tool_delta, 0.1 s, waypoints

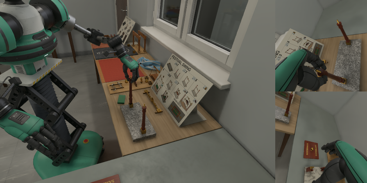R -305 439 335, 0 100 0, 99 0 -15, 96, tips 15 -12 123, 21 106 124, 4 106 125, -13 107 122, -28 104 102. L -34 476 789, 1 100 0, -87 1 50, 12, tips 15 -32 124, 24 -59 125, 6 -59 126, -10 -43 56, -22 -42 51. Base. Camera 697, 1 58 82, 100 -1 0

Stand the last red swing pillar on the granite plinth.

R501500501 L500499501501499501488t502479492i498511496m499511495r500501500l500500500 B500501500
